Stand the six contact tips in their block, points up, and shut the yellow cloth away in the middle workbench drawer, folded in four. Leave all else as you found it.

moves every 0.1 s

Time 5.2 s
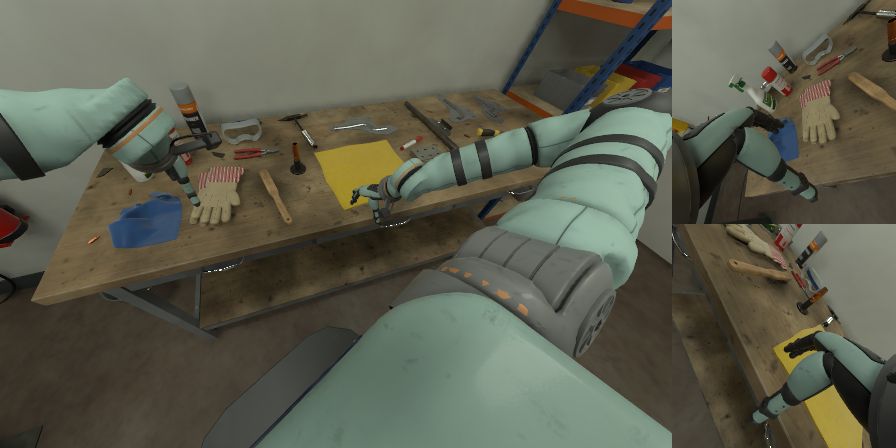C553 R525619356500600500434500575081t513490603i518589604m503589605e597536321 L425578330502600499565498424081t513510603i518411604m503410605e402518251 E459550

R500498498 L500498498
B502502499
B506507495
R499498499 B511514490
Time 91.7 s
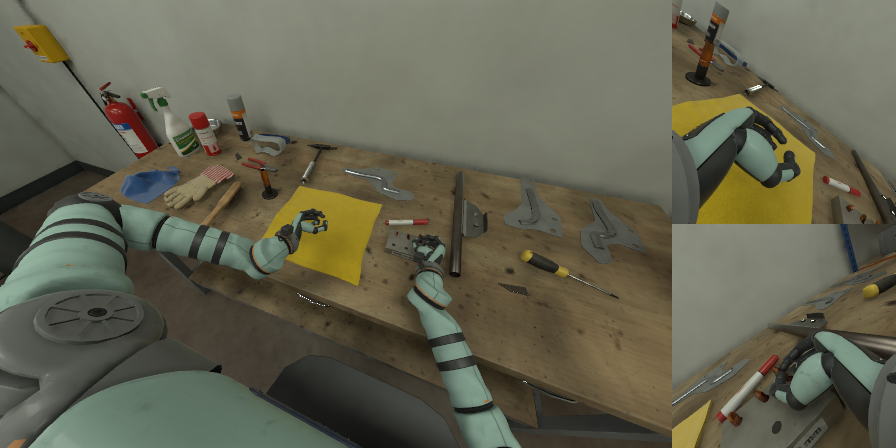C549 R556629347470526592595500532000t515530590i516545591m505537554e560623230 L490614354594519528530490405006t514474591i515448592m506463562e395565312 E522546

R501499497
R501499496
R501499497t500502500i500498499
hold
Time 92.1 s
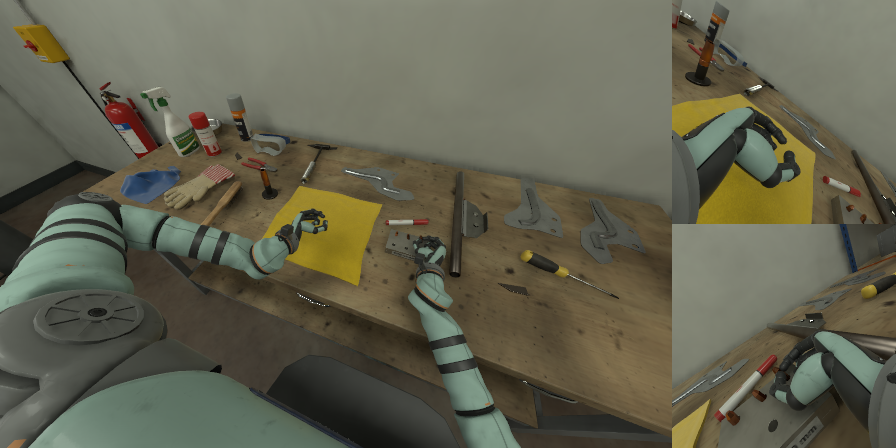C549 R556629346469526592595500532000t515530590i516546591m505538554e560624230 L490614354594519528530490405006t514474591i515448592m506463562e395565312 E522546

Rm500500501
hold
Rt500501500
Ri500499500
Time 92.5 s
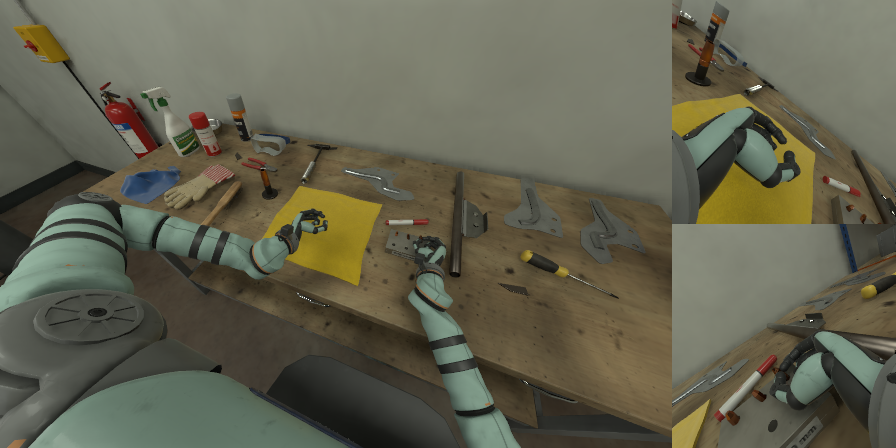C549 R556629346470526592595500532000t514530591i516546591m505537555e560624230 L490614354594519528530490405006t514474591i515448592m506463562e395565312 E522546

Rt500499500i500501500m500500499
Rt500498500i500502500
Rt500497500i500502500
Rt500497500i499503500
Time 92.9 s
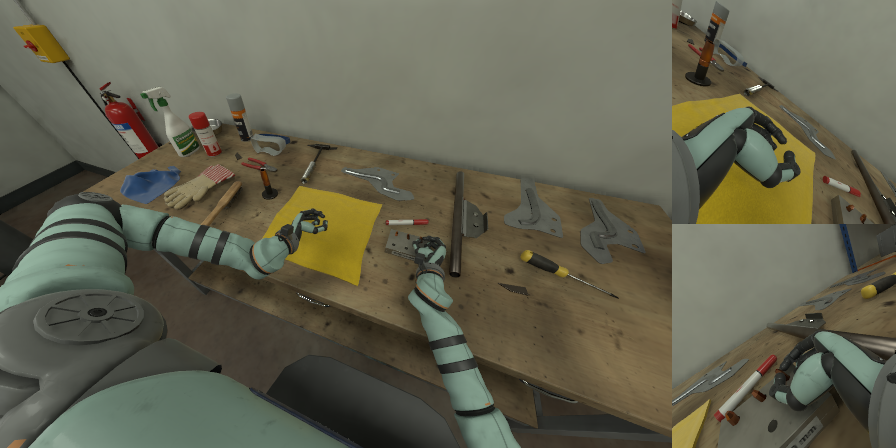C549 R556629346469526592595500532001t514529591i516547591m505538554e560624230 L490614354594519528530490405006t514474591i515448592m506463562e395565312 E522546

Rt500495500i499507500m500500502
Rm500498504
Rm500499505
Rt500499500m500500504
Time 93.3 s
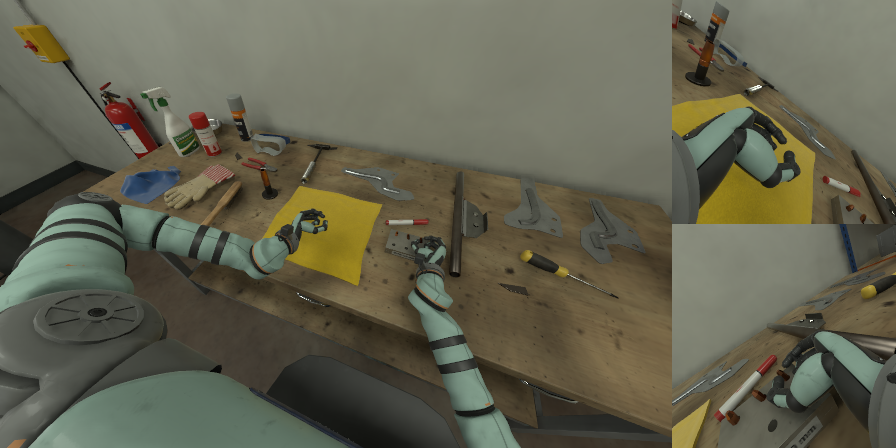C549 R556629346470526592595500532008t514524591i515554591m505536557e560624230 L490614354594519528530490405006t514474591i515448592m506463562e395565312 E522546

Rm500500505
Rm500500506
Rm500501506
Rm499502506
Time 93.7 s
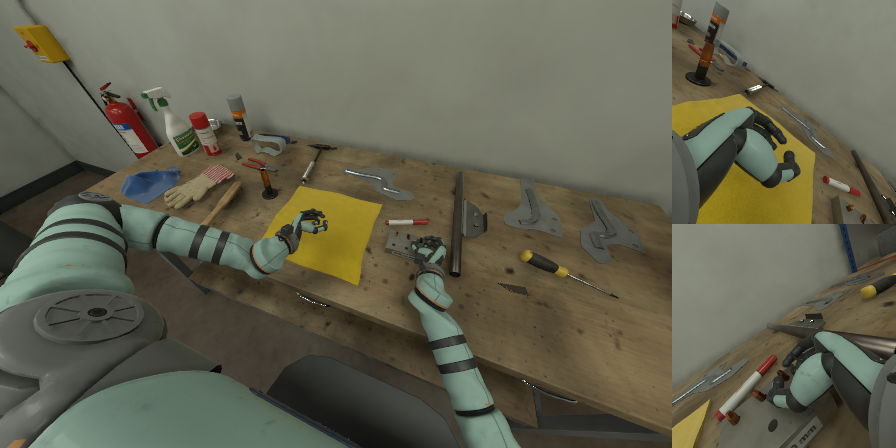C549 R556629346470526592595500532009t514524591i515554591m506536563e560624230 L490614354594519528530490405006t514474591i515448592m506463562e395565312 E522546

hold
hold
R502491497497501499500i500501500m500501502
R504483495493501498500
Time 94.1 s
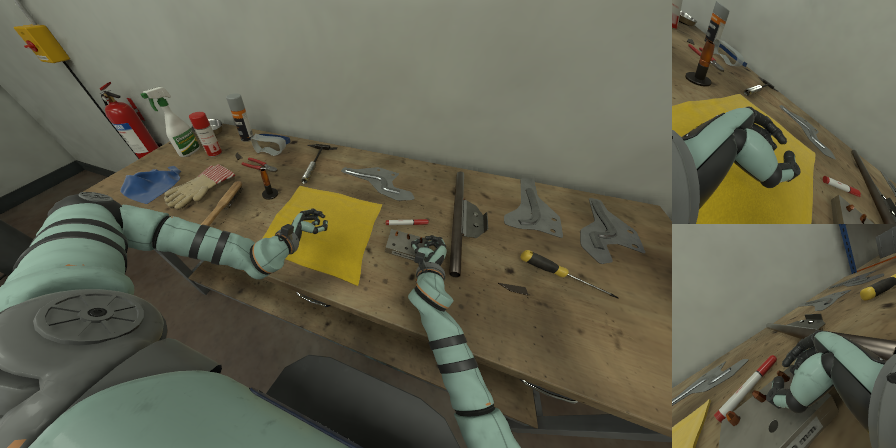C549 R556628346471528591595500531010t514524591i515555591m505537566e560624230 L490614354594519528530490405006t514474591i515448592m506463562e395565312 E522546

R507479489490501498500m500500499
R510480483487502497500e512499500
R511484481485501496500m500500498e517498502
R513488481485501496500m500500498e516498502
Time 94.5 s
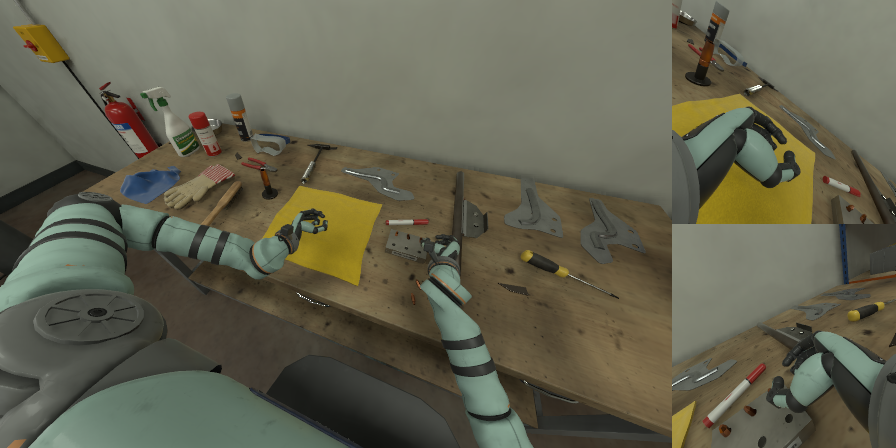C549 R560620339474546585596501529010t514524591i515555591m505537565e565623229 L490614354594519528530490405006t514474591i515448592m506463562e395565312 E522546

R515490479485501496500e514497502
R515491478485501496500m500500498e513497502
R514492478485502496500m500499498e511497504
R514492478485502496500e509497505
